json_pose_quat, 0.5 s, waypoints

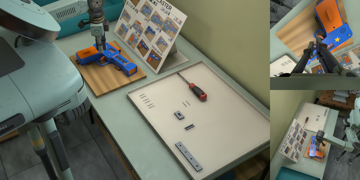R 540 278 123, 0 -2 -100, 66 75 -1, 8. Base. Camera -41 -734 1004, 43 56 -71, 78 -62 -3
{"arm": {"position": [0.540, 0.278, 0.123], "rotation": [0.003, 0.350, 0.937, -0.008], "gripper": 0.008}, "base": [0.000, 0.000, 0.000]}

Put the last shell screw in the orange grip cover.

{"arm": {"position": [0.545, 0.360, 0.103], "rotation": [0.001, 0.213, 0.977, -0.002], "gripper": 0.000}}
